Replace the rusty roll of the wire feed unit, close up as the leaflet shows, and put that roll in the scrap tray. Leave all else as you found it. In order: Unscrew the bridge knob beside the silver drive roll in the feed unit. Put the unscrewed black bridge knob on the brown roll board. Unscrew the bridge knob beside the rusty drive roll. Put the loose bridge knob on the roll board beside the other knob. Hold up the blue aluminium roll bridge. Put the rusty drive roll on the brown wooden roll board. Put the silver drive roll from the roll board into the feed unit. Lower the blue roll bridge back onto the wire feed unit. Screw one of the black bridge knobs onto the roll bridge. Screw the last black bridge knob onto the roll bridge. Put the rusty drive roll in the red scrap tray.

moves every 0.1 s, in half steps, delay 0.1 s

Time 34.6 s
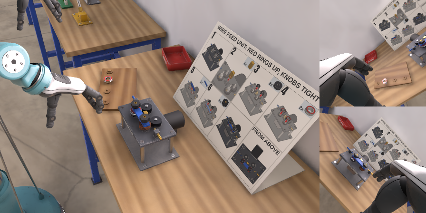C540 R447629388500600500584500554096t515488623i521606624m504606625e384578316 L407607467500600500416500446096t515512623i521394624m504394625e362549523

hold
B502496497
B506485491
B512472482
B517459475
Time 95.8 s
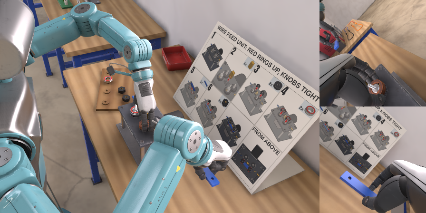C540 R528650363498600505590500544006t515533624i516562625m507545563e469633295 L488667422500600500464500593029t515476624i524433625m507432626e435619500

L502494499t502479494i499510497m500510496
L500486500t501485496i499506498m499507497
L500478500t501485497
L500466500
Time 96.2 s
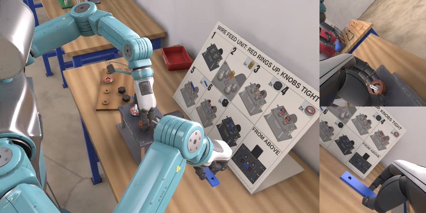C540 R528650363498600505590500544006t515533624i516562625m507545563e469633295 L488665422500600500464500593029t515476624i524432625m506432625e435618499

L501456502
L497446511500498500500t501484496i499507498
L494446525500496500500t501482495i499508498m500509497e480472515
L487464557500494500500t501480495i499509498m500510497e465482541
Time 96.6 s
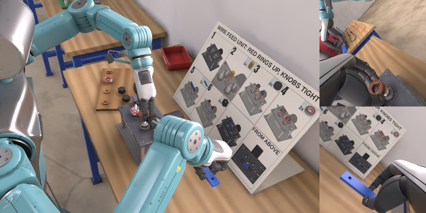C540 R528650363498600505590500544006t515533624i516562625m507545563e469633295 L487653426500600500462500593029t515476624i524432625m506432625e433613500

L480486585500492500500t502479494i498510498e455498561
L477498602500492500500e447510570
L477500609500492500500e441514570
L475500609500492500500e437514565
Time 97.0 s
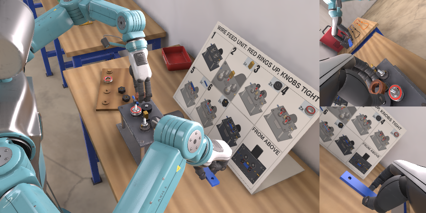C540 R528650363498600505590500544006t515533624i516562625m507545563e469633295 L483653445501600500457500590028t516475624i524432625m506432625e422614514

L475500609501492502500e435518559
L475500609501494502500e438516550
L474500607501494502500e439514543
L475502609501492502500e437516540
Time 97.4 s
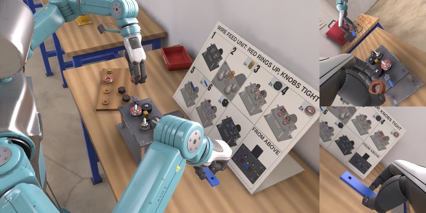C540 R528650363498600505590500544006t515533624i516562625m507545563e469633295 L477653468500600500453501588028t516475624i523432625m506432625e408618526

L477502609500492500500e440520535
L475502609500492500500e444520529
L476510607503492501500e449518523
L477528602503490501500t500480494i499511497e450520521
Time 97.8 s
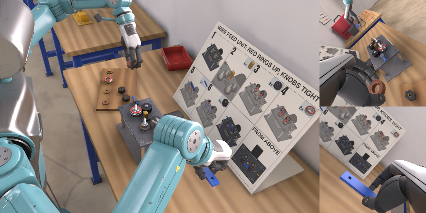C540 R528650363498600505590500544006t515533624i516562625m507545563e469633295 L472654492501600500447501585028t516475624i523432625m506432625e395622532

L480548593501490502500
L483570575500490500500
L487588557500490500500
L491602537502490499500
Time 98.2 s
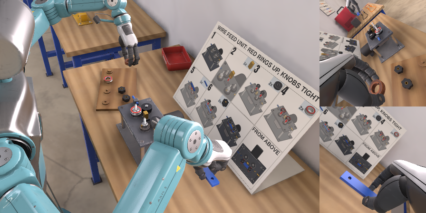C540 R528650363498600505590500544006t515533624i516562625m507545563e469633295 L468668508500600499441501581028t515475624i524432625m506432626e387630536

L496604518502490499500e483530506
L498592507500492500500
L500572500
L500550500500498500500
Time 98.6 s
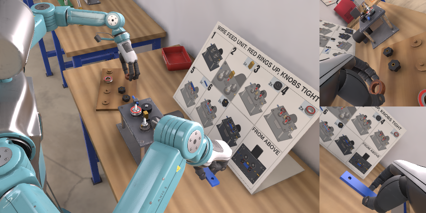C540 R528650363498600505590500544006t515533624i516562625m507545563e469633295 L468688511500600499437501577028t515475624i524432625m506432626e384636537

L500528500t501486496i499507498m500508497
L500514500t500496499i500502499m500502499
Lt500501500i500499500m500499500
L500504500t500501500i500498500m500498500
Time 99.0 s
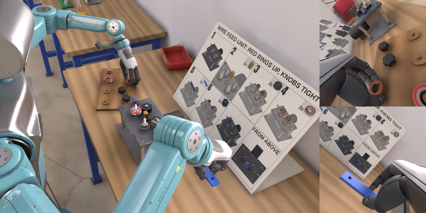C540 R528650363498600505590500544006t515533624i516562625m507545563e469633295 L468691511500600500436501577030t515477624i524431625m506431625e384637537

Lt500502500i500498500m500498500
Lt500502500i500498500m500497500
Lt500507500i500493500m500493500
Lt500509500i500491500m500491500
